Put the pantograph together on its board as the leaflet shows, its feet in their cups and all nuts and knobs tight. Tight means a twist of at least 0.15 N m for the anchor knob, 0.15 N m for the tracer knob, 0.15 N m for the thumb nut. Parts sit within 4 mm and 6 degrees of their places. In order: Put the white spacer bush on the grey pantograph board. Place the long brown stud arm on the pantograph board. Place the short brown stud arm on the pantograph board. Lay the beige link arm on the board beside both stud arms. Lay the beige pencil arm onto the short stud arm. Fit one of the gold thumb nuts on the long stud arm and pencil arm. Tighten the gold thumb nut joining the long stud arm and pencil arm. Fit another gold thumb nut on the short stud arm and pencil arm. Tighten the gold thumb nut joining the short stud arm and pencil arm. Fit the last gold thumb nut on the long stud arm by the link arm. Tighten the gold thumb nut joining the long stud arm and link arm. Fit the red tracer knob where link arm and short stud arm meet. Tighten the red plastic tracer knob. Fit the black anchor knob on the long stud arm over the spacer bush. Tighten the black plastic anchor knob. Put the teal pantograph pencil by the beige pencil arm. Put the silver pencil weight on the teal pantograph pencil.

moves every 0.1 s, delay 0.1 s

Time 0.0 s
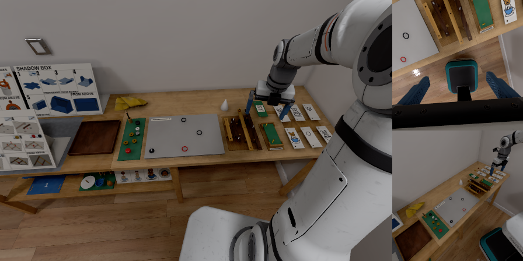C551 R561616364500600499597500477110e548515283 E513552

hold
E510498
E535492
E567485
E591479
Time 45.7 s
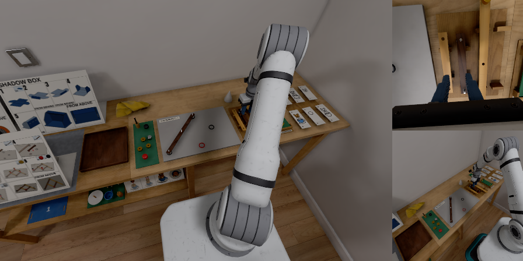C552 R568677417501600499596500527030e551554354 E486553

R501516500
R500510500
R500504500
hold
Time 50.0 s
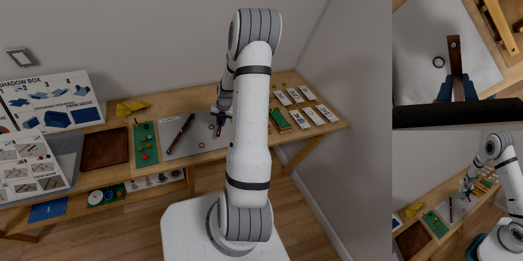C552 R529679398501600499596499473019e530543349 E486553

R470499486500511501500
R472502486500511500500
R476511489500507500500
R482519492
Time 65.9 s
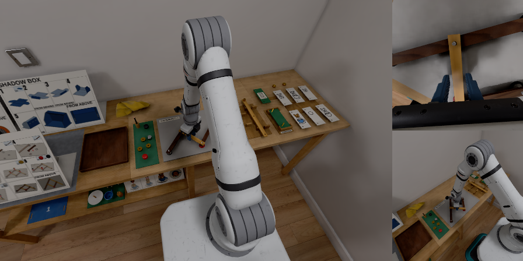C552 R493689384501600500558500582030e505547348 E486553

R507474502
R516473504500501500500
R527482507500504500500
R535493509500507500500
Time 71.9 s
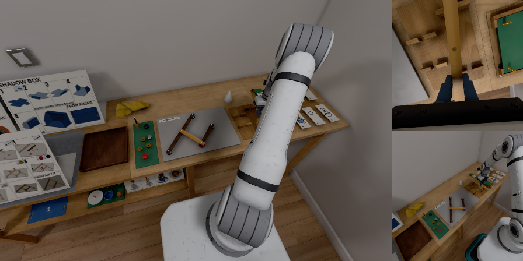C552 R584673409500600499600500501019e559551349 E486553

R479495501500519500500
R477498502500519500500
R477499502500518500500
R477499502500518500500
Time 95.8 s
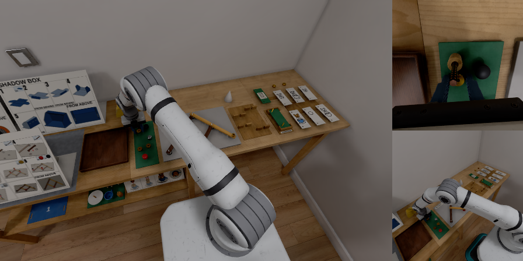C552 R419696398501600500595500532027e466577346 E486553

R500500500500500500494
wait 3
R500500500500500500494
hold
hold
R500496500
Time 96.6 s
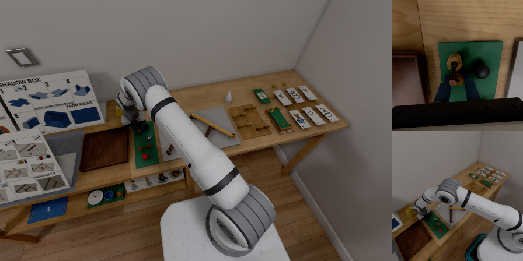C552 R419695398501600499595499532024e466577346 E486553

R500492500
R500484499
R500477499
R500468500
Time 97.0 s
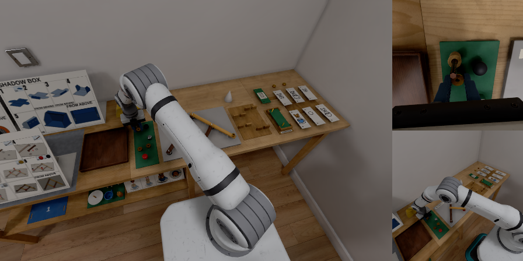C552 R419691398501600500595500532024e466574345 E486553

R502464500
R509466503
R518472507
R528484511500497500500
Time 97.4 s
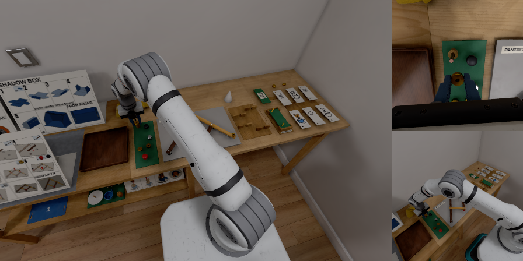C552 R421677399501600500595500532024e470565343 E486553

R534494513500494500500
R537499513500491500500
R538499514500489500500
R538500514500489500500
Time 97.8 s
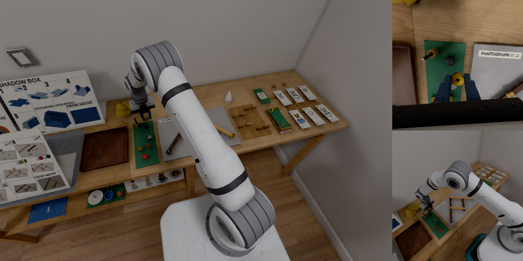C552 R436674404500600500591500542024e478559344 E486553

R538500513500489499500
R537500513500489499500
R536500513500489500500
R537500513500489500500
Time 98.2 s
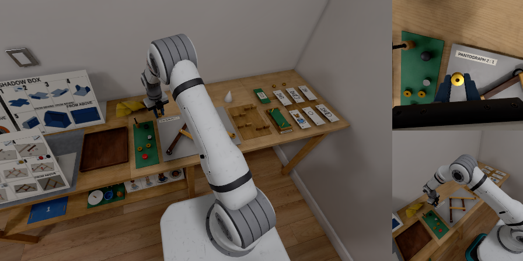C552 R452674410501600500583500556024e486557348 E486553

R537499513500489500500
R537499513500489499500
R537499513500489499500
R537500513500489500500
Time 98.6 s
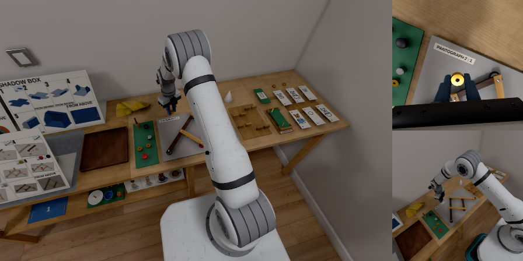C552 R468674415501600499572500569024e494556351 E486553

R537500514500489500500
R537500513500490500500
R536501513500491500500
R533506512
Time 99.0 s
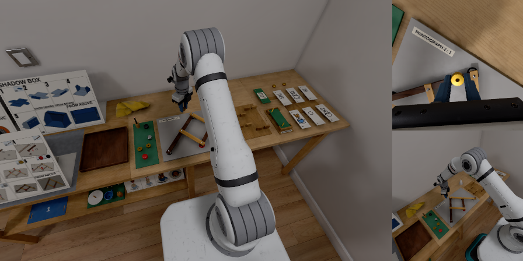C552 R484674421500600499561500579024e503556355 E486553

R528514510501498499500
R516520506
R505520502
R501515500
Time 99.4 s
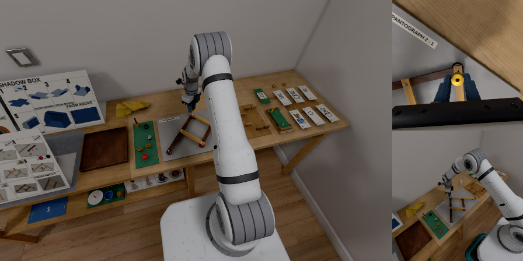C552 R493681425501600500558499582024e509559359 E486553

R501510499
hold
hold
hold
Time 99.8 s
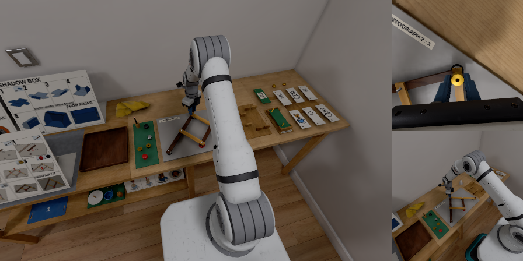C552 R493684425501600500558499581024e508562360 E486553

R500500500
R500501500
hold
R500501500
R500501499
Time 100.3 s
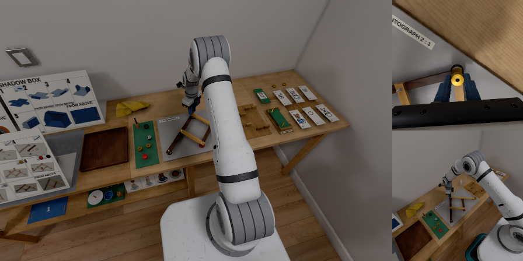C552 R493685425501600500558499581024e508562360 E486553

R500502499
hold
R500501500
R500501500
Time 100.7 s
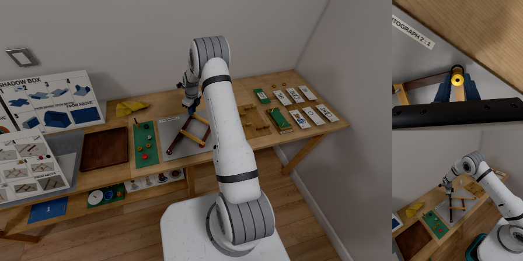C552 R493685424501600500558499581024e508563361 E486553

R500501500
R500501500
R500501500
R500502500
